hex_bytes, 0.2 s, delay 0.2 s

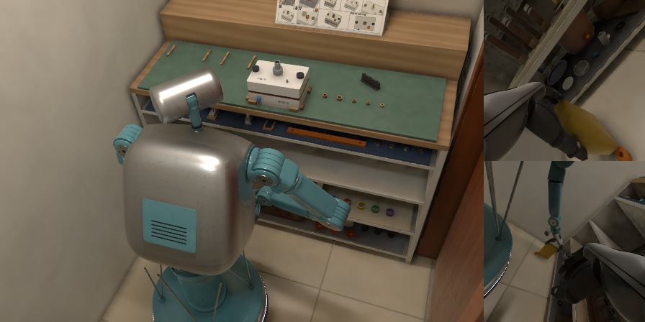R -148 1570 1121, -7 100 5, -78 -9 62, 26, tips 15 26 125, 21 67 125, 4 67 125. L -481 1825 1331, -12 99 8, -36 3 -93, 96, tips 14 7 124, 21 -104 124, 4 -104 126. Base. Camera 1984, -8 74 66, 99 10 0

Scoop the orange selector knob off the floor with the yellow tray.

800800800800800800BB4800800800800800800800800800800800800800800800280800800800800800800800800800800800800
